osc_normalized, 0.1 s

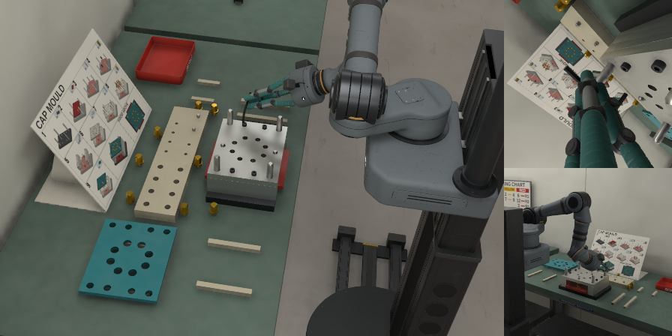R 459 -218 152, 87 -8 -50, -50 2 -87, 11. Base. Camera 275 1214 1304, 9 -71 -70, -99 -16 4

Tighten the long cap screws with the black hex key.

[0.028, 0.072, -0.003, -0.008, -0.010, 0.113, 1.00, 0.000, 0.000, 0.000]
